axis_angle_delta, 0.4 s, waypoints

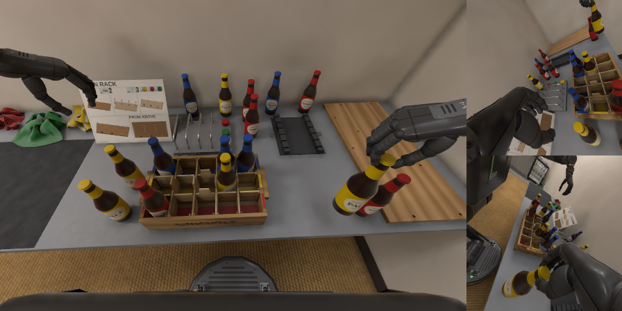R 284 -305 1131, 1 0 -100, 32 95 0, 19, tips 16 31 124, 21 66 126, 4 64 126, -13 58 122, -28 60 110. L 441 379 1145, 5 -7 -100, -57 82 -9, 40, tips 15 -19 125, 21 -74 125, 4 -74 126, -13 -75 122, -28 -76 110. Base. Head 0 52. Camera 71 -1 1423, 61 0 -79, 0 -100 0

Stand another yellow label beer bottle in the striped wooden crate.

right position: 5.3 14.5 1.5; rotation: 0.10 -0.10 0.99 11.8; gripper: 0.4; thumb: 0.0 1.6 -0.5; index: -0.1 -0.9 -0.2; middle: 0.1 -0.8 -0.3; ring: 0.0 0.0 0.0; little: 0.0 0.0 0.0
left position: 0.1 0.1 -0.1; gripper: 4.0; thumb: 0.0 0.0 0.0; middle: 0.0 0.0 0.0; ring: 0.0 0.0 0.0; little: 0.0 0.1 0.0
base: 0.0 0.0 0.0
head: -0.1 0.0
